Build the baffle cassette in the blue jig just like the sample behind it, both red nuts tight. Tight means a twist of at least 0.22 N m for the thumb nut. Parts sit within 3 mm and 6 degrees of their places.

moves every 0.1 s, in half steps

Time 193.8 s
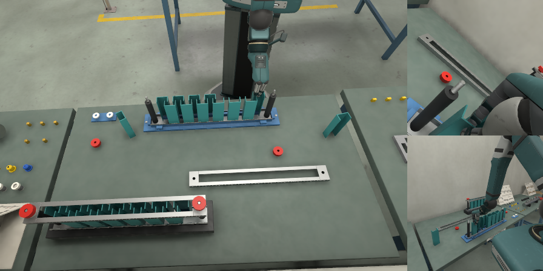C560 R541664383500600493495493400000t515540624i516553625m507545564e540529440

R498500504t501503499i501497499
R500498506t500501500i500499500
Rt500498500i500502500
Rt500496500i499504500
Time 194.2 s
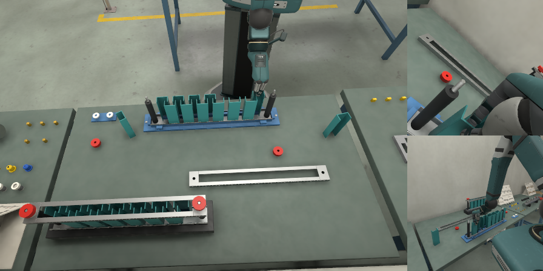C560 R541664383499600493495493400000t515538624i516555626m507545564e540529441

Rt500495500i499505500
Ri499505500m500500501
Rm500498504
R500496500t500497500i499504500m500499504
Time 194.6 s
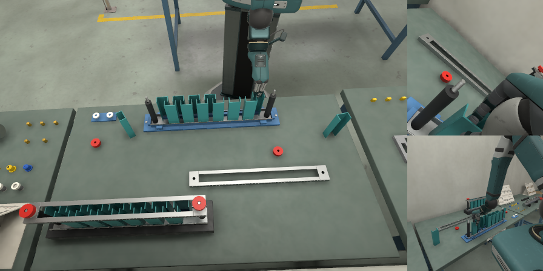C560 R541664383499600493495493400002t515534624i516560625m507544566e540528441

R500478500t500497500i500503500m500497505
R503456499m500498504
R515446495500496500500m500499504
R533448490502490501500
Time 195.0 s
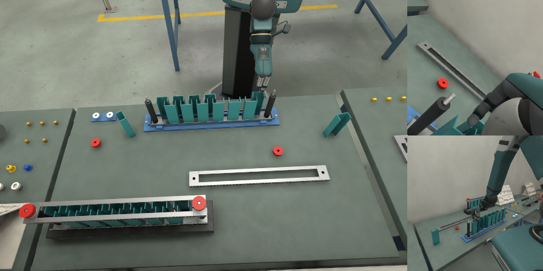C560 R543655383500600493497493400005t515532624i516562625m507542572e541524447

R560458477501482503500
R583466468501474503500m499501501
R600476464498472504500m499501501
R604486464498472504500
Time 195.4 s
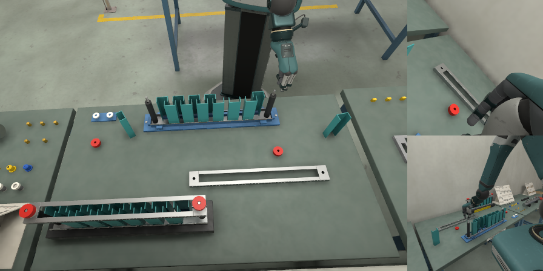C560 R560649376498600493515493401006t515531624i516562625m506543573e547521452

R606494465499472502500m500501501
R608496465499472502500m500501501
R608500465498474504500
R608504465499474502500
